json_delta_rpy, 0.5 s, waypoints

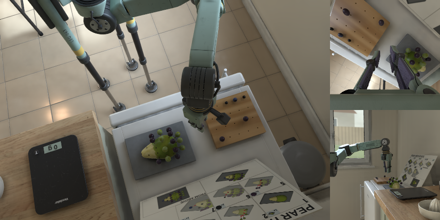R 732 45 980, 11 4 -99, 31 -95 -1, 25. Base. Camera 861 -132 1699, -30 14 -94, 59 81 -6

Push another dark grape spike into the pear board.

{"arm": {"position": {"x": 65.6, "y": 131.1, "z": -31.9}, "rotation": {"roll": 6.0, "pitch": 7.7, "yaw": 4.0}}, "base": {"forward": -0.1, "left": 0.0, "turn_left": 0.0}}
